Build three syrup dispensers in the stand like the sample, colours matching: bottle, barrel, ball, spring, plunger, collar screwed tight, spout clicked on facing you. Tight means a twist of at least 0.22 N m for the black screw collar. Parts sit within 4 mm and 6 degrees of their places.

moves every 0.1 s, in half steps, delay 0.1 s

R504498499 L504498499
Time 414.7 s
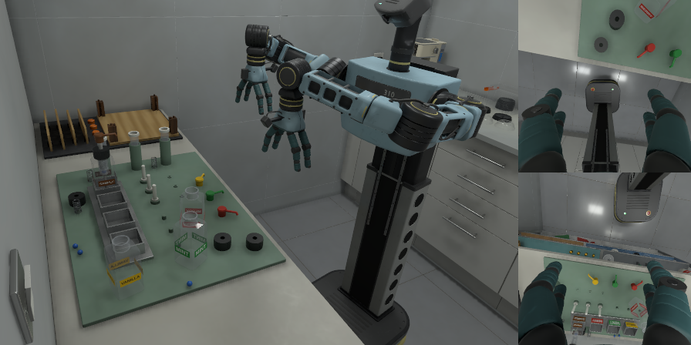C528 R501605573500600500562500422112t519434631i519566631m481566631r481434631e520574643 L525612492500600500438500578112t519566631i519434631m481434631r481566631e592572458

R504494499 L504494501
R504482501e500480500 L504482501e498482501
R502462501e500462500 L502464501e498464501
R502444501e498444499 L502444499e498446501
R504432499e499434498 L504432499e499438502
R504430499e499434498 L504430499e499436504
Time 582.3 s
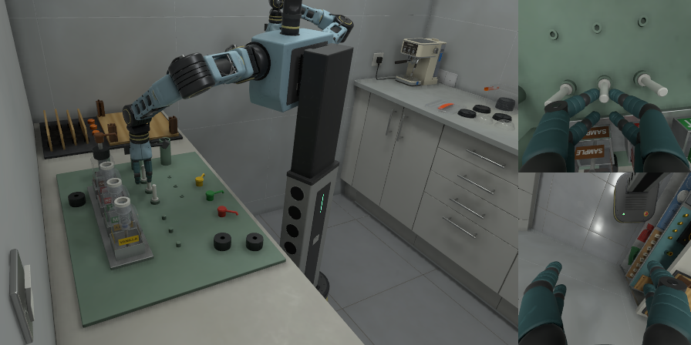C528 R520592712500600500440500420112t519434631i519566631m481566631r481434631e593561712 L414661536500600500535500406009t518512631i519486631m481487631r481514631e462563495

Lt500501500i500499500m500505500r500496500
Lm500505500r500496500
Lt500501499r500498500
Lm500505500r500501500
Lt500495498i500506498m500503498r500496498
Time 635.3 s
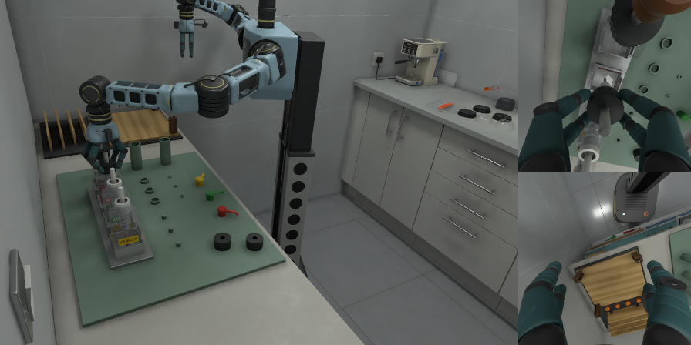C528 R426592697500600500514500401112t519434631i519566631m481566631r481434631e477561749 L397635507500600499556500583037t519527631i519473631m481474631r481527631e474580511

L503500500501350502500m500498500r500501500
L503498500500350500500i500499500
L503498500500350500500t500501500
L503498500498352501500r500501500
L501500502498352501500
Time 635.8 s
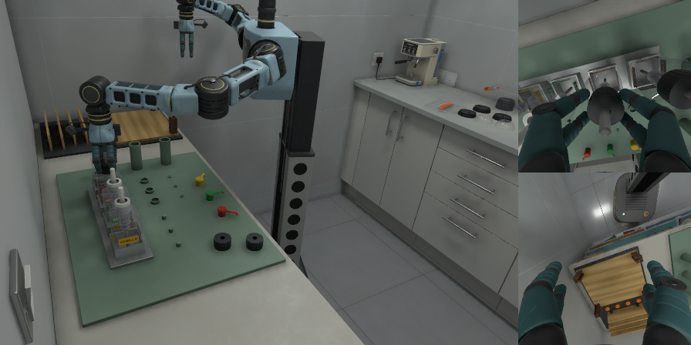C528 R426592697500600500514500401112t519434631i519566631m481566631r481434631e477561749 L397635507500600500457500590039t519527631i519472631m481472631r481528631e474581511

L501500502500352500500
L501500502500350500500
L503498500500350500500
L503498500500350500500m500499500
L503498500500350500500
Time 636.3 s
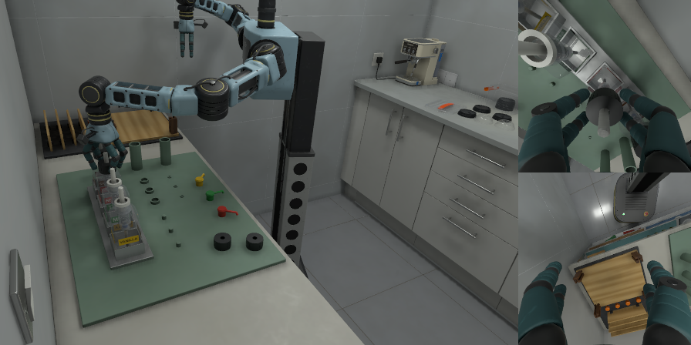C528 R426592697500600500514500401112t519434631i519566631m481566631r481434631e477561749 L397635507501600500400501508039t519528631i519472631m481472631r481528631e474582511

L503498500500352500500
L503498500498352501500
L503500500498352501500
L501500502500350500500
L503500500500350500500
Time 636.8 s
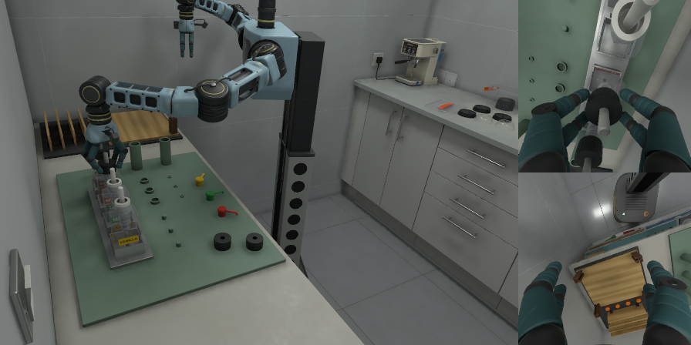C528 R426592697500600500514500401112t519434631i519566631m481566631r481434631e477561749 L397635507500600500442500418039t519528631i519472631m481471631r481528631e474584512

L501498502500350500500
L503498500500350500500
L503498500500352500500
L503500500500352500500
L503500500500352500500
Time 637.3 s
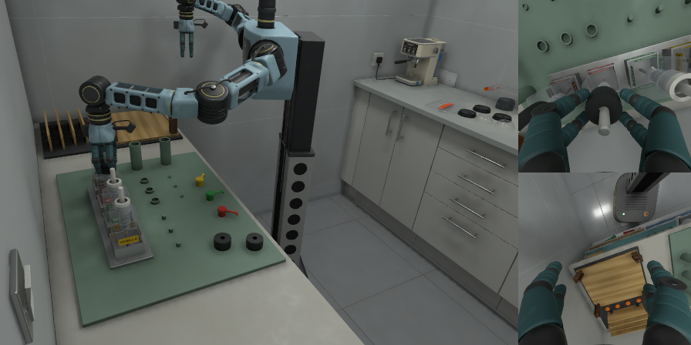C528 R426592697500600500514500401112t519434631i519566631m481566631r481434631e477561749 L397635507500600500532500405039t519528631i519472631m481471631r481528631e473585512

L503498500498350501500
L503498500498374501500
L504498502498420501500
L504500502501462502500
hold
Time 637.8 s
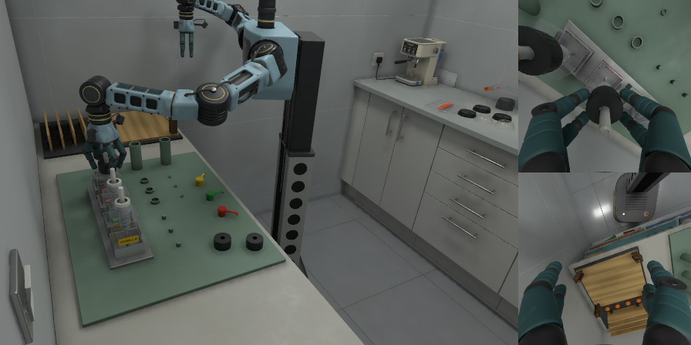C528 R426592697500600500514500401112t519434631i519566631m481566631r481434631e477561749 L397635507500600499595500470039t519528631i519472631m481471631r481528631e474586512

hold
hold
L503498500500546500500t500495500i500505500m500506500r500494500
L503498500500592500500t500489500i500511500m500512500r500488500
L502498499500630500500t500489500i500511500m500512500r500488500
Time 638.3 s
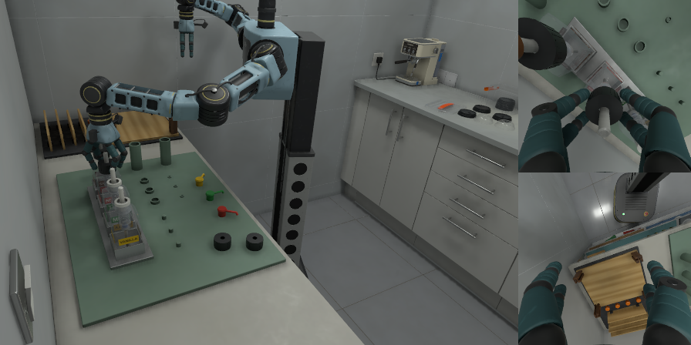C528 R426592697500600500514500401112t519434631i519566631m481566631r481434631e477561749 L397635507500600500593500463035t519525631i519474631m481474631r481526631e474586512

L503500500498642501500t499500500i500502499m500502499r500498499
L503500500498646501500t499498498i500508497m500506497r500494497
L503500500498648501500t499495497i500513495m500512495r500489495
L502500499500650500500
L501498502500650500500t500494498i500511497m500510497
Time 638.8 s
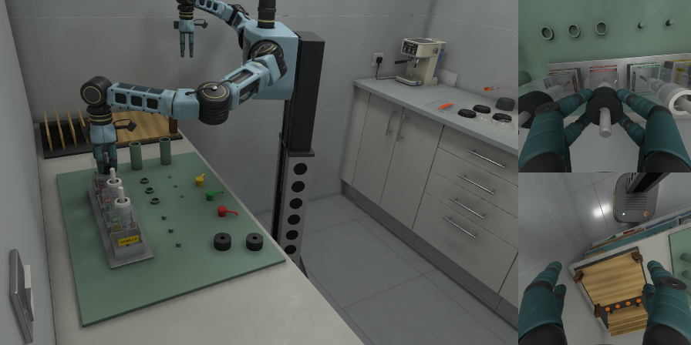C528 R426592697500600500514500401112t519434631i519566631m481566631r481434631e477561749 L397635507499600500520500402030t519523630i519477631m481477631r481523631e474585511

L503498500500650500500
L503498500498650501500
L503498500498650501500
L501498502498648501500
L503498500500648500500
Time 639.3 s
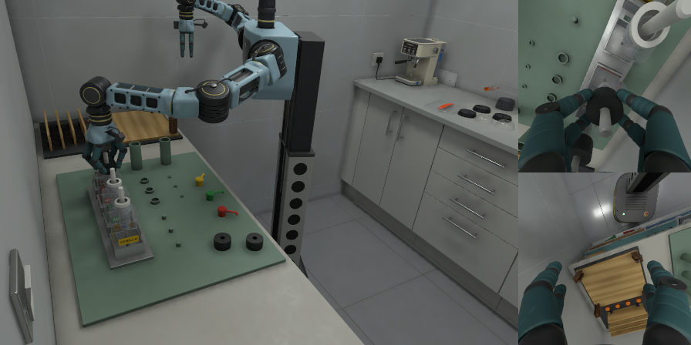C528 R426592697500600500514500401112t519434631i519566631m481566631r481434631e477561749 L397635507499600501433500426030t519523630i519477631m481477630r481523630e474584511

L503498500500648500500
L503498500500650500500
L503498500498650501500
L503498500498650501500
L503498500498648501500
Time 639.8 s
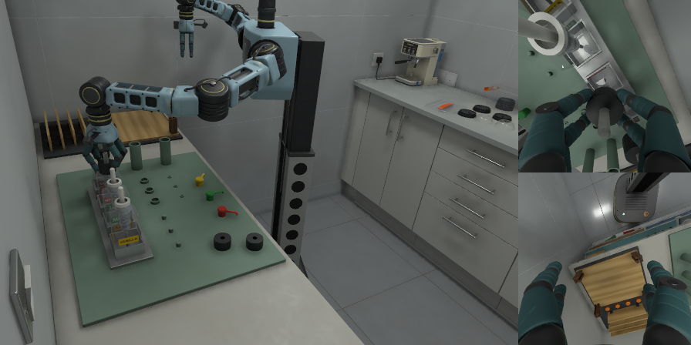C528 R426592697500600500514500401112t519434631i519566631m481566631r481434631e477561749 L397635507500600501405500531030t519523630i519477631m481477630r481523630e474582511

L503500500500648500500
L503500500500648500500
L503500500500650500500
L503498500500650500500
L503498500500650500500
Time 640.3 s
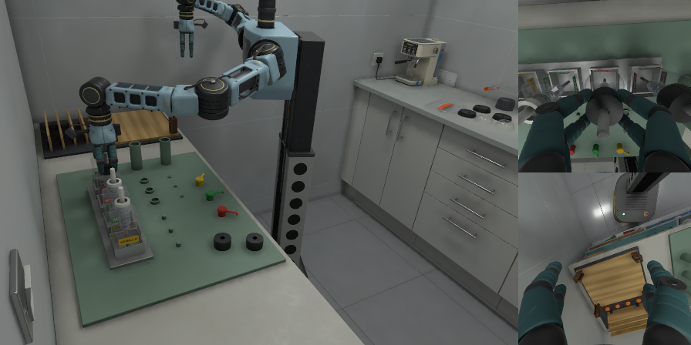C528 R426592697500600500514500401112t519434631i519566631m481566631r481434631e477561749 L397636507500600500468500595030t519523630i519477631m481477630r481523630e474581511

L503498500500648500500
L503498500500648500500
L503498500500650500500
L503498500500650500500
L503498500500642500500
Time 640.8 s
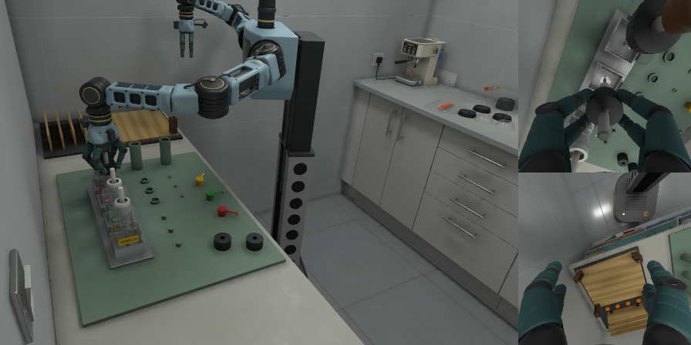C528 R426592697500600500514500401112t519434631i519566631m481566631r481434631e477561749 L397636507500600500573500569030t519523630i519477631m481477630r481523630e474580511

L503498500500602500500
L501498502500558500500
hold
hold
L503498500
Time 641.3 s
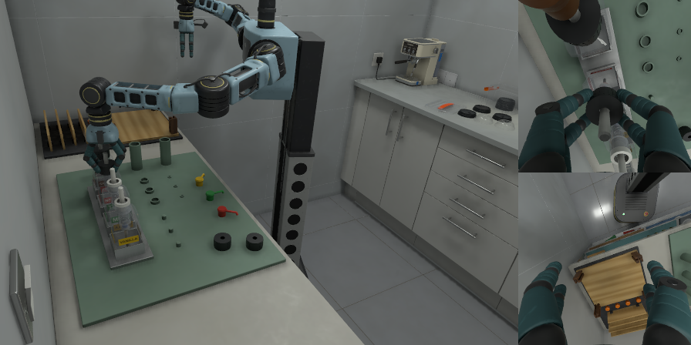C528 R426592697500600500514500401112t519434631i519566631m481566631r481434631e477561749 L397636507500600500598500520030t519523630i519477631m481477630r481523630e474580511

hold
L503498500500476500500t500497500i500506499m500505499r500495499
L503498500500432500500t500499500i500501500m500499500r500501500
L503498500500390500500t500502500i500498500m500498500r500502500
L503498500498364501500t500503500i500497500m500497500r500503500
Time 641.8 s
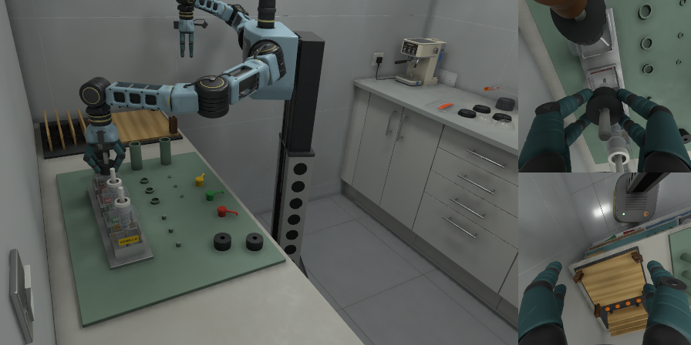C528 R426592697500600500514500401112t519434631i519566631m481566631r481434631e477561749 L397636507500600500592500538031t519524631i519476631m481476631r481524631e474580511

L503498500498354501500i500497500
L503500500498352501500
L503500500500352500500
L503500500500352500500
L503498500500352500500
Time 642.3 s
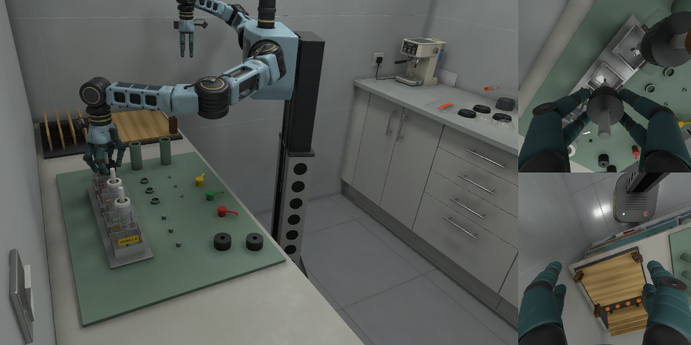C528 R426592697500600500514500401112t519434631i519566631m481566631r481434631e477561749 L397636507500600500527500596037t519526631i519473631m481474631r481526631e474581511

L503498500498350501500
L503498500498350501500
L501498502498350501500
L503500500500352500500
L503500500500352500500
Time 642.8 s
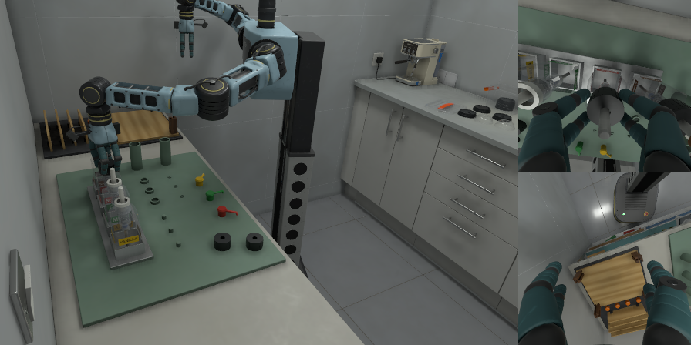C528 R426592697500600500514500401112t519434631i519566631m481566631r481434631e477561749 L397636507501600500424501564037t519527631i519473631m481474631r481527631e474582511

L503500500500352500500
L503498500500350500500
L501498502498350501500
L501498502498350501500
L501500502500352500500
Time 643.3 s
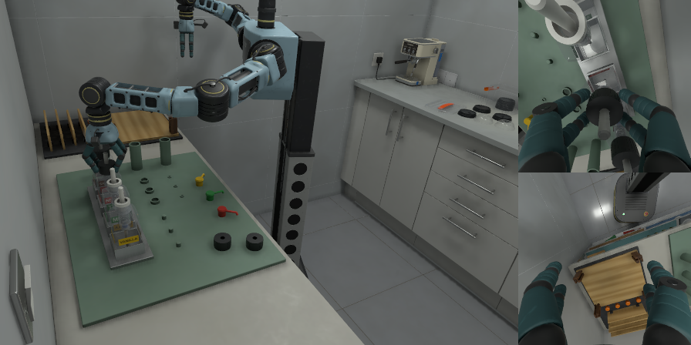C528 R426592697500600500514500401112t519434631i519566631m481566631r481434631e477561749 L397636507500600500406500467037t519527631i519473631m481473631r481527631e474583511

L503498500500352500500
L503500500500352500500
L503498500500350500500
L503498500500350500500
L503498500500350500500m500499500r500501500
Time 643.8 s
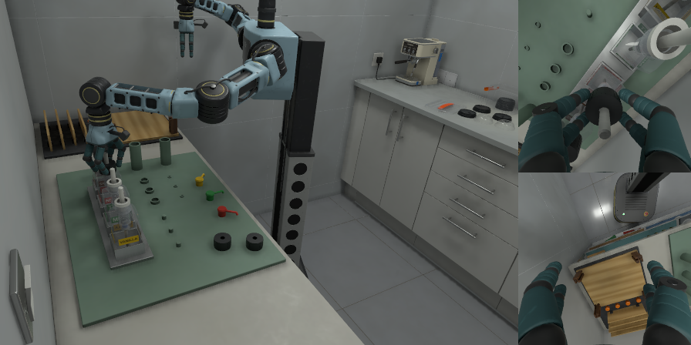C528 R426592697500600500514500401112t519434631i519566631m481566631r481434631e477561749 L397636507500600500481500402037t519527631i519473631m481473631r481527631e474585512

L503500500500352500500t500501500i500499500
L503500500500352500500
L503498500500352500500m500499500r500501500
L503498500498350501500t500501500i500499500m500499500
L503500500500376500500e498500501
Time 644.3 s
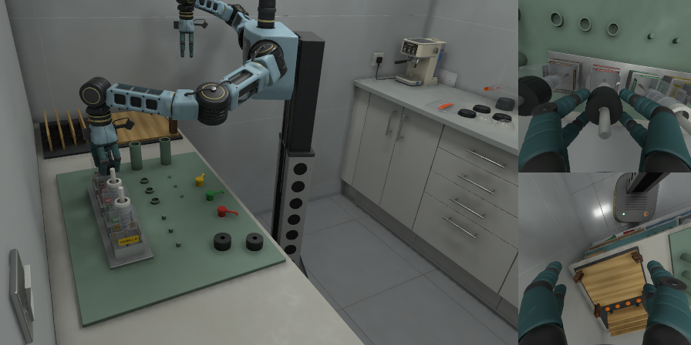C528 R426592697500600500514500401112t519434631i519566631m481566631r481434631e477561749 L397636507500600500575500433039t519527631i519472631m481473631r481527631e474586512

L503500500500420500500
hold
hold
hold
hold
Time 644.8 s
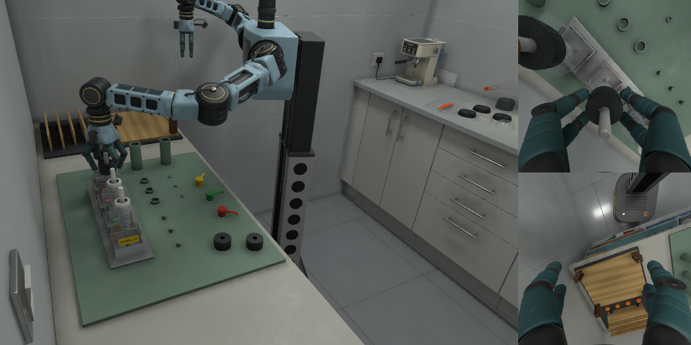C528 R426592697500600500514500401112t519434631i519566631m481566631r481434631e477561749 L397636507500600500596500473040t519528631i519472631m481472631r481528631e474586512

L501498502500540500500t500495500i500506500m500505500r500495500
L501498502500578500500t500489500i500512500m500511500r500489500
L503498500500610500500t500489500m500511500r500489500
L503498500501622502500t500501500i500502499m500501500r500499500
L503500500501626502500t500499498i500507497m500506497r500495497
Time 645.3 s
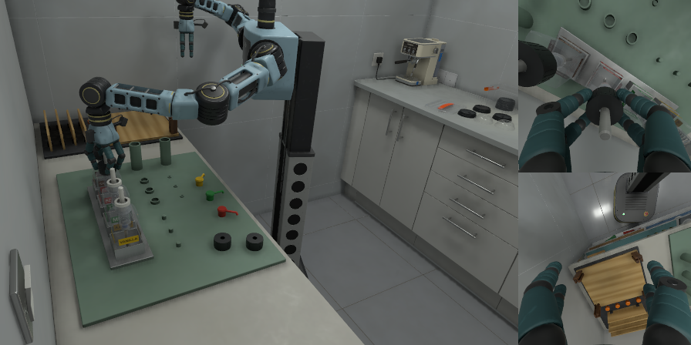C528 R426592697500600500514500401112t519434631i519566631m481566631r481434631e477561749 L397636507500600500577500437030t519523632i519476632m481477632r481523632e474585512

L503500500500628500500t499495497i500512495m500511495r500490496
L503500500500628500500m500511496r500489496
L503498500500628500500i500510497m500509497
L503498500500628500500
L503498500500628500500
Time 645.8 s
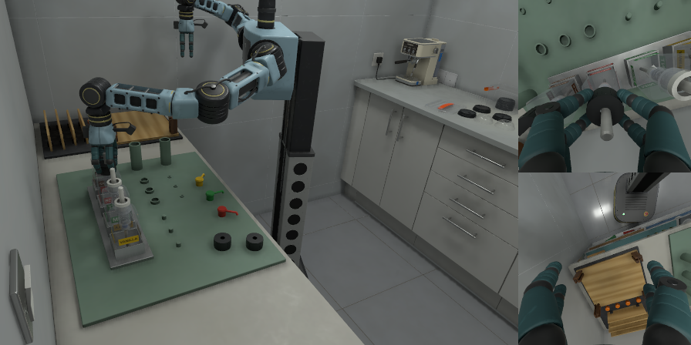C528 R426592697500600500514500401112t519434631i519566631m481566631r481434631e477561749 L397636507500600500500500400030t519524630i519478630m481478630r481523630e474584512

L503498500500626500500
L503498500500624500500
L503498500500608500500
L501498502500588500500
L501498502500572500500
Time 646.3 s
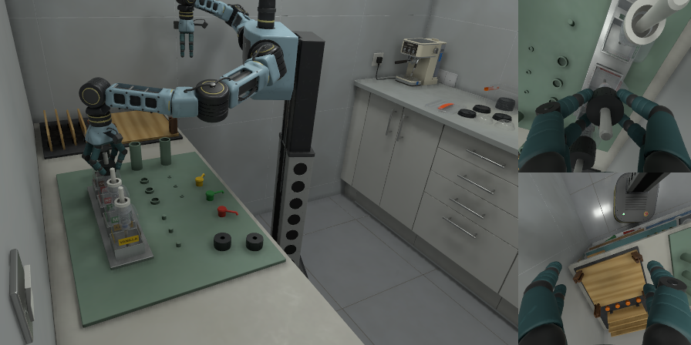C528 R426592697500600500514500401112t519434631i519566631m481566631r481434631e477561749 L397636507501600500426501433030t519523630i519477630m481478630r481523630e474583511

L501498502500566500500
L503498500500564500500t500497500i500505499m500505499r500494499
L503498500500562500500
L503498500500562500500
L503500500500562500500t500496499i500506498
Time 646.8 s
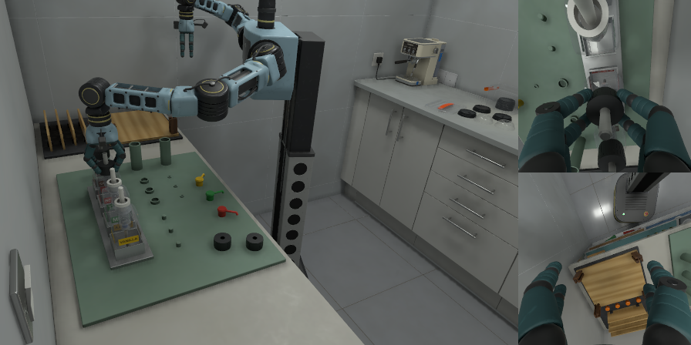C528 R426592697500600500514500401112t519434631i519566631m481566631r481434631e477561749 L397636507501600500405501469031t519524631i519477631m481477630r481523631e473583511

L503500500500562500500
L503500500500562500500
L503498500500562500500
L503498500500564500500
L503498500501564502500
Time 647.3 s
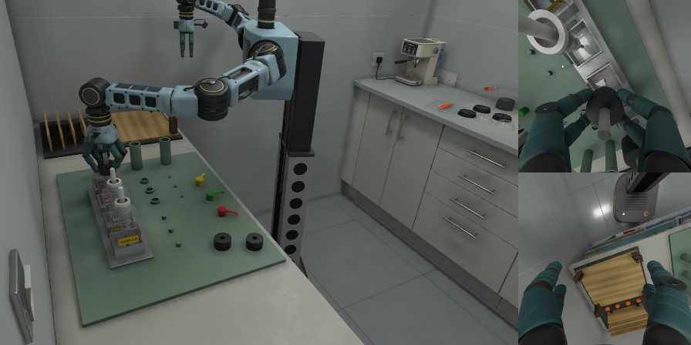C528 R426592697500600500514500401112t519434631i519566631m481566631r481434631e477561749 L397636507501600500401501516030t519523630i519477631m481477630r481523631e473582511

L503500500501564502500i500508498m500507498r500492498
L503500500500562500500t499495499i500510497m500508498r500491497
L503500500500560500500i500511497m500509498r500489497
L503498500500550500500
L503498500500538500500
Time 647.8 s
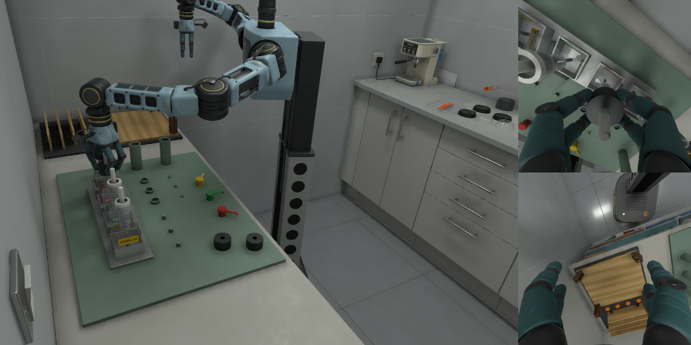C528 R426592697500600500514500401112t519434631i519566631m481566631r481434631e477561749 L397636507501600500417501556029t519522630i519477630m481478630r481523631e474582511

L503500500500490500500
hold
hold
hold
hold
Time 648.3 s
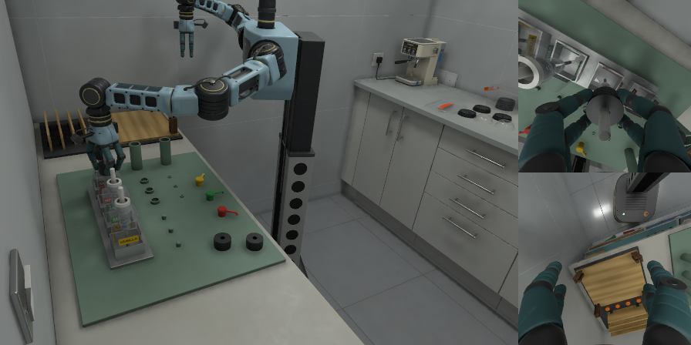C528 R426592697500600500514500401112t519434631i519566631m481566631r481434631e477561749 L397636507501600500417501555029t519523630i519477630m481479631r481523630e474582511

Lt500497499i500506498m500505498r500494498
Lt500499500i500501500m500501500r500499500
Lt500502500i500498500m500498500r500502500
Lt500504500i500496500m500496500r500504500
Lt500508500i500493500m500491500r500507500
Lt499508500i500492500m500490500r500508500
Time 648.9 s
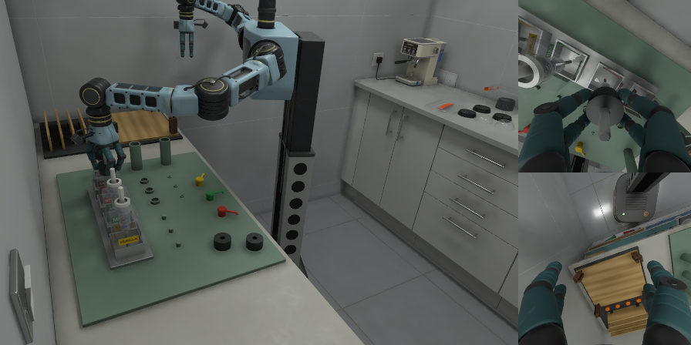C528 R426592697500600500514500401112t519434631i519566631m481566631r481434631e477561749 L397636507501600500416501555038t519527630i519473631m481474631r481527631e474582511

Lt499505500i500495500m500493500r500505500
Lm500497500
L503488500
L503466500
L510440497500496500500
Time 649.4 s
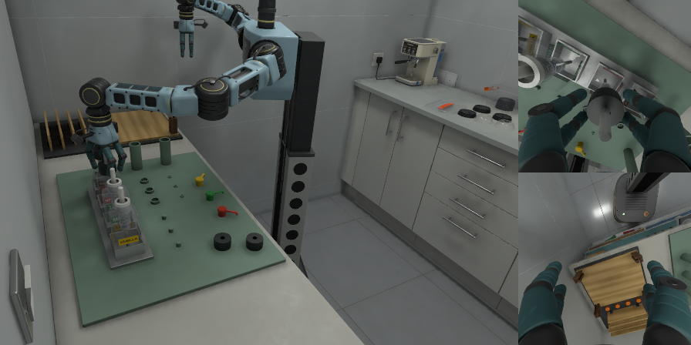C528 R426592697500600500514500401112t519434631i519566631m481566631r481434631e477561749 L397635507501600500416501555047t518532630i519469631m481468631r481532631e474581511

L530414492500492500500
L559404483500486500500
L590416473500484500500
L615444465500482500500
L631480459500482500500
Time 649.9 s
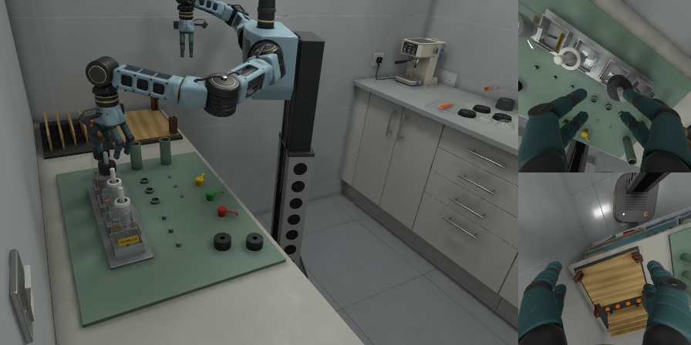C528 R426592697500600500514500401112t519434631i519566631m481566631r481434631e477561749 L409619503500600500412500548047t518532630i519469631m481468631r481532631e485576504

L638510458502482499500
L639530460502482499500
L638542461502482499500
L636546463502482499500
L636546463502482499500
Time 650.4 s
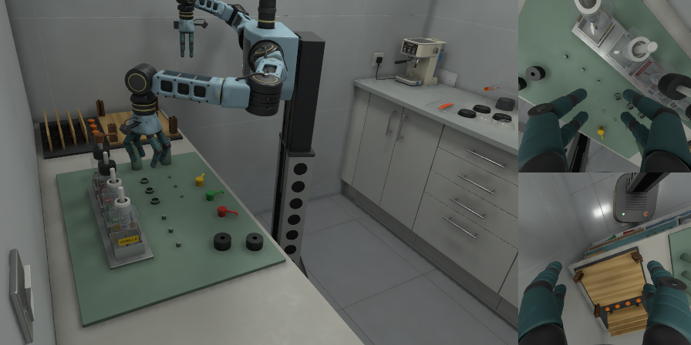C528 R426592697500600500514500401112t519434631i519566631m481566631r481434631e477561749 L436624495499600499407499536047t518532630i519469631m481468631r481532631e513570497

L636546462502482499500
L635546461502482499500
L635546461502482499500e603450531
L635546461500482497500
L635546461502482499500
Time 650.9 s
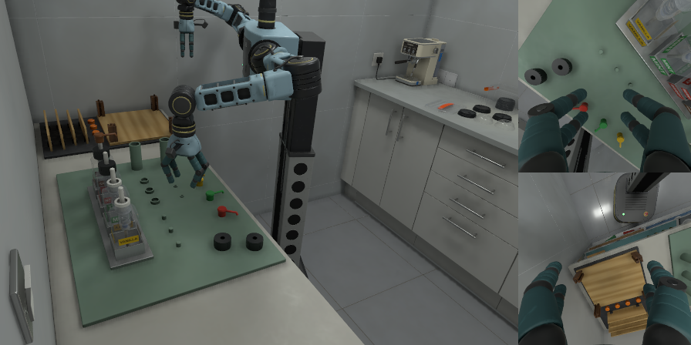C528 R426592697500600500514500401112t519434631i519566631m481566631r481434631e477561749 L462634487500600500403500524047t518532630i519468631m481468631r481532631e535559502

L635546461502482499500
L635546461500482500500
L635546461499482498500e561474540
L635546461499482498500
L629548463499482498500
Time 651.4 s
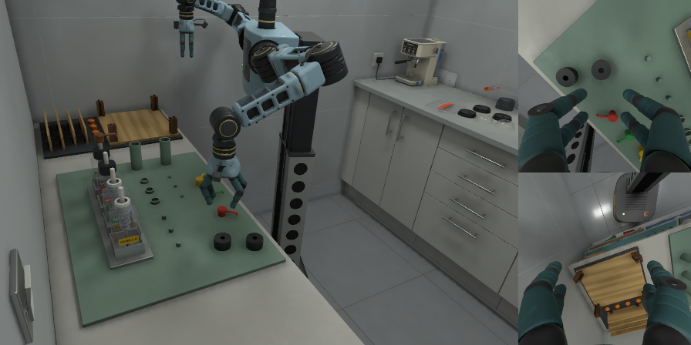C528 R426592697500600500514500401112t519434631i519566631m481566631r481434631e477560749 L489644478500600500401500512047t518532630i519468631m481468631r481532631e549552510

L616554467500484500500
L594556472500486500500
L562554484500490500500
L535544491499494498500
L514528498
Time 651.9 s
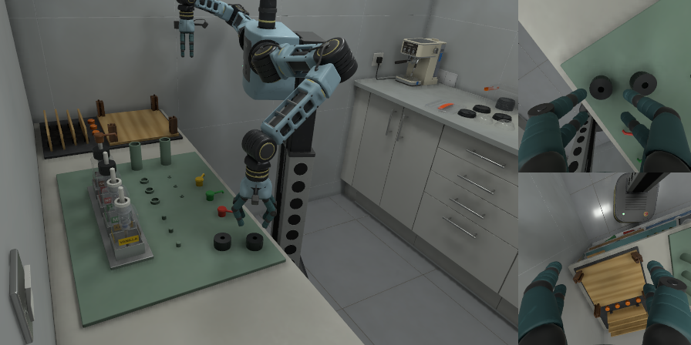C528 R426592697500600500514500401112t519434631i519566631m481566631r481434631e477560749 L507654473499600501400499503047t518532630i519468631m481468631r481532631e552552513

hold
hold
hold
hold
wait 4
L498518501e498512494
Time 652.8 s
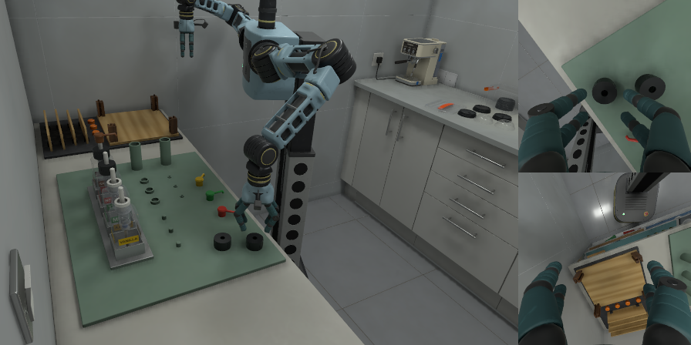C528 R426592697500600500514500401112t519434631i519566631m481566631r481434631e477560749 L507656473500600500400500502047t518532630i519468631m481468631r481532631e552553512

L498536501
L500554500
L501562502
L501558502
L501546502
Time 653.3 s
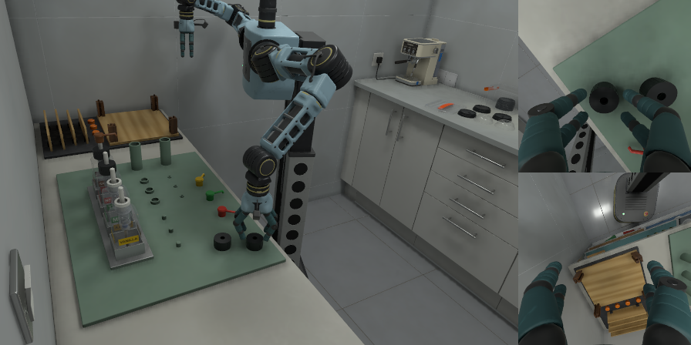C528 R426592697500600500514500401112t519434631i519566631m481566631r481434631e477560749 L507666473500600500400500502047t518532630i519468631m481468631r481532631e548557509

L501528502
L501514502
hold
hold
hold
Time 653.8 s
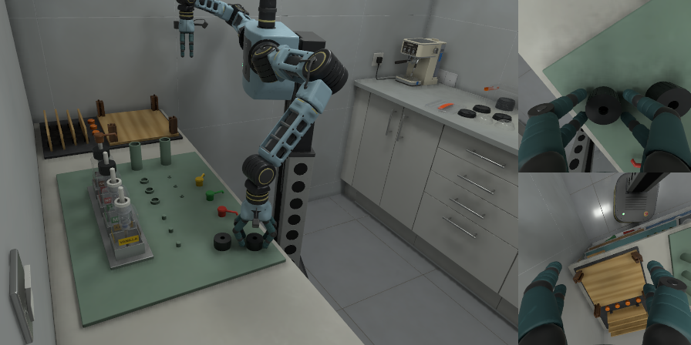C528 R426592697500600500514500401112t519434631i519566631m481566631r481434631e477560749 L507670473500600500400500502047t518532630i519468631m481468631r481532631e546558507

Lt500495501i500505501m500506501r500494501
Lt500489501i500511501m500512501r500488501
Lt500489500i500511500m500512500r500488500
Lt500488500i500512500m500512500r500488500
Lt500498499i500503499m500504499r500496499
Lt500496498i500508497m500509497r500492497
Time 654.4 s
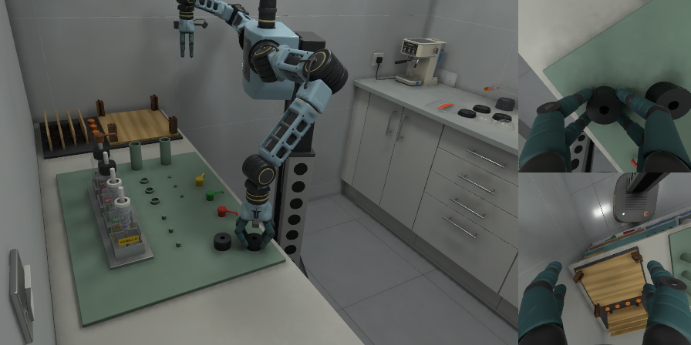C528 R426592697500600500514500401112t519434631i519566631m481566631r481434631e477560749 L507670473500600500400500502030t519523632i519476632m481476632r481523632e546558507

L501496502t500493497i500513495m500514495r500488495
L501480502500496500500
L497460503500490500500
L480438504500468500500i500511497m500512496e519482516
L458424507500444500500e515482514
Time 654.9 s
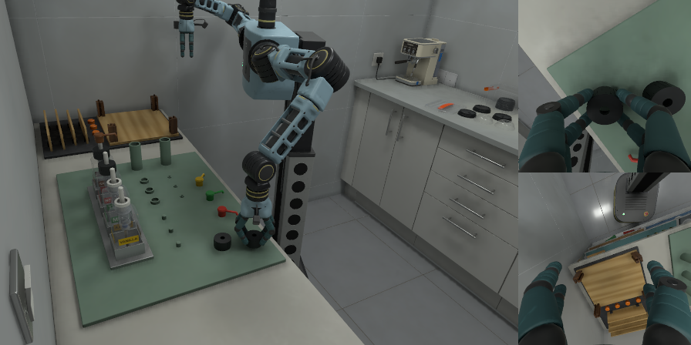C528 R426592697500600500514500401112t519434631i519566631m481566631r481434631e477560749 L506665473500600500400500497029t519523631i519478631m481477631r481523631e548556509

L426418508500420500500
L400420512500406500500
L381426515500398500500
L371430515501394502500
L370430517501392502500e450522469
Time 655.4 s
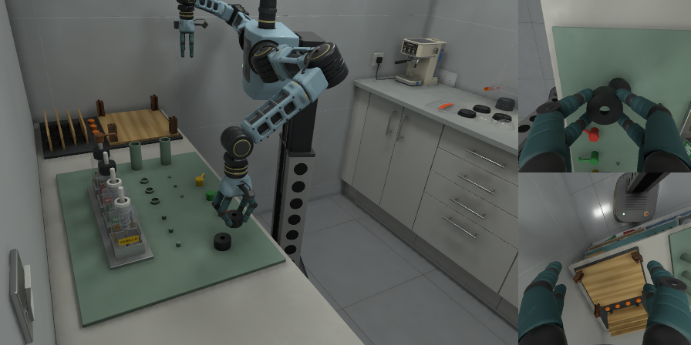C528 R426592697500600500514500401112t519434631i519566631m481566631r481434631e477560749 L487649475500600500421500439029t519523631i519478631m481477631r481523631e544555507

L370430517500392503500e447530469
L370430517498392501500
L371430515500392500500
L370430517500392500500
L370430517501392502500
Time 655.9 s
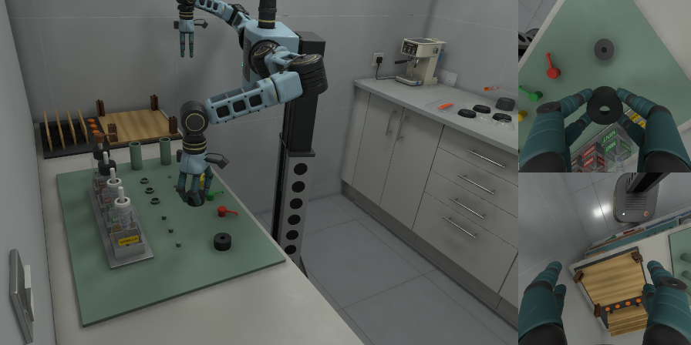C528 R426592697500600500514500401112t519434631i519566631m481566631r481434631e477560749 L460635478501600500484500401029t519523631i519478631m481477631r481523631e531562500

L371432518498392501500
L372432517498394501500
L372432517498394501500
L372430517498392501500
L371430518498392501500
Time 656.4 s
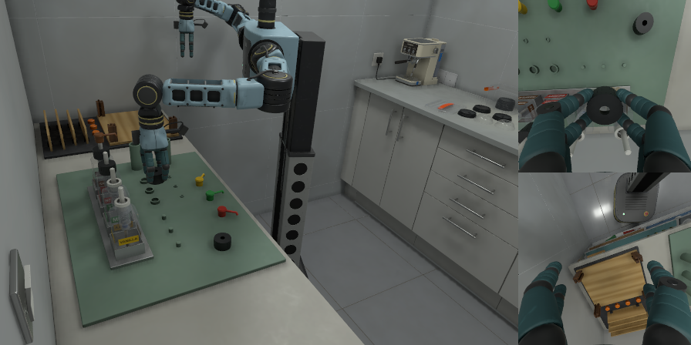C528 R426592697500600500514500401112t519434631i519566631m481566631r481434631e477560749 L437623481501600500549500413029t519523631i519478631m481477631r481523631e514570497

L374436518498394501500e359514529
L385454516498402501500e368502536
L402478515498416501500e389500539
L435504511498442501500e428502530
L467524504498468501500e465506517
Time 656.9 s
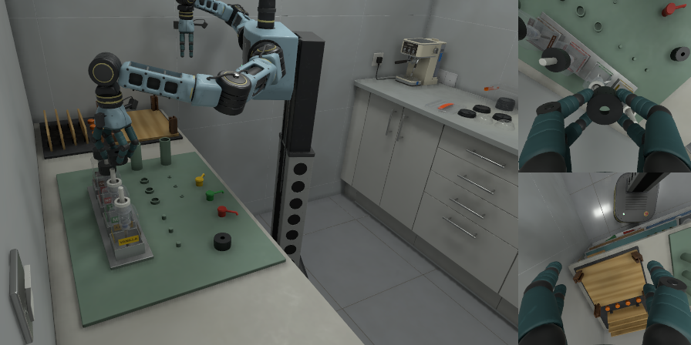C528 R425592697500600500514500401112t519434631i519566631m481566631r481434631e477561749 L412614484501600501594499466029t519523631i519478631m481477631r481523631e484574504

L490524501498486501500e490506506
Le497508503
hold
L503500500498500501500
hold
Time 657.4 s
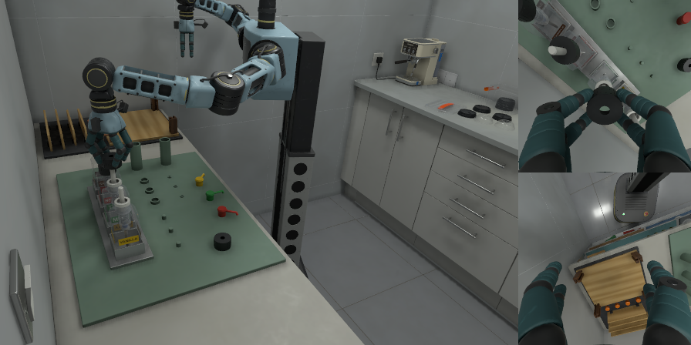C528 R426592697500600500514500401112t519434631i519566631m481566631r481434631e477561749 L410617484501600500596500472029t519523631i519478631m481477631r481523631e482575505

hold
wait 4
L504498502
hold
hold
hold
